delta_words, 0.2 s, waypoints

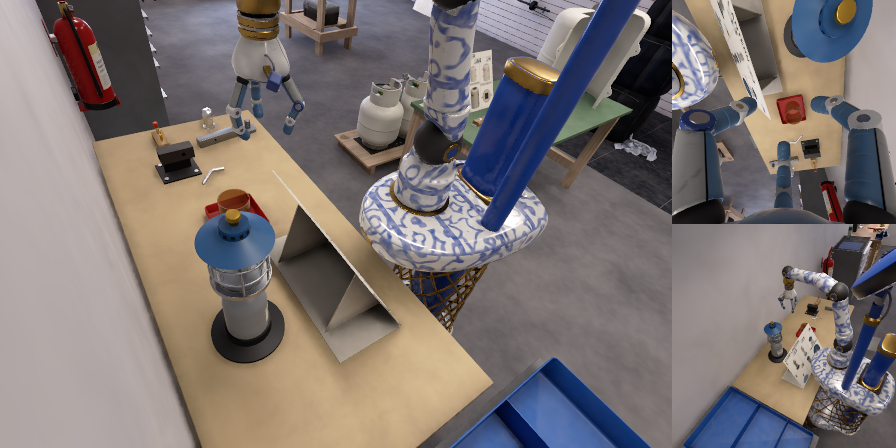R -94 349 583, 1 100 -1, -99 1 16, 70, tips 0 -43 146, 37 21 147, -37 21 147. Base. Camera 839, 7 71 70, 99 -10 0

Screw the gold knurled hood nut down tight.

R right 8 up 2 away 31 tipaway 0 open 1t500500500i500500500m500500500 B500500500
